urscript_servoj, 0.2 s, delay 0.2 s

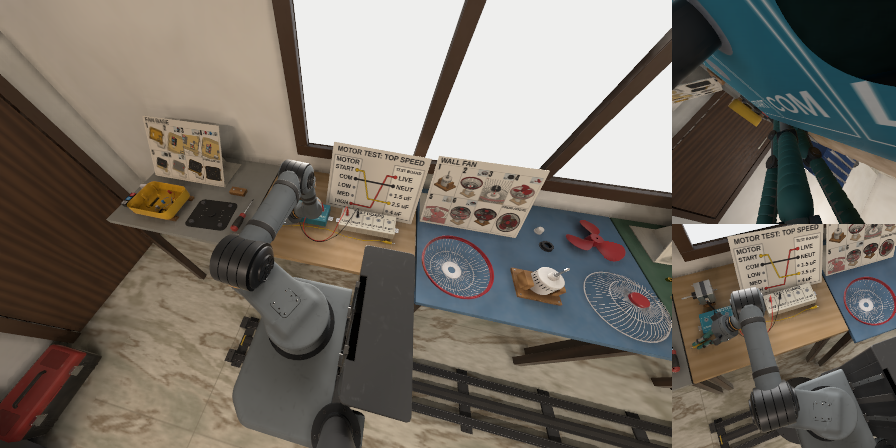R joints 27 68 85 85 63 68 -97, 421 -443 20, 84 -3 -54, -54 2 -84, 14. Torso joints 853. Base. Head -77 54. Camera -45 98 857, 13 -57 -81, -98 -22 0
servoj([0.4680, 1.1799, 1.4797, 1.4879, 1.0952, 1.1945, -1.6916])
rq_move(226)
set_torso([0.853])
set_base([0.000, 0.000, 0.0000])
set_head([-1.3498, 0.9490])

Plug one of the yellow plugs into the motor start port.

servoj([0.4387, 1.1935, 1.4204, 1.5354, 1.0962, 1.1463, -1.6712])
rq_move(255)
